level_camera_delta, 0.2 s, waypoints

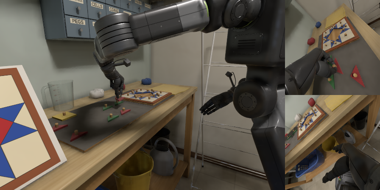R 354 314 862, -71 45 -54, -36 42 83, 96, tips 15 -12 123, 21 106 124, 4 106 125, -13 107 122, -28 104 102. L -122 224 832, 0 100 -1, -29 -1 -96, 1, tips 15 -35 124, 16 -58 126, 7 -44 68, -10 -41 61, -21 -40 56. Base. Camera 305, 0 26 97, 100 1 0

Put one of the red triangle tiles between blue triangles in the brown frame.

R500500500 L523500534501468500499t501495498i501504498m500500501r500500500l500500500 B500500500
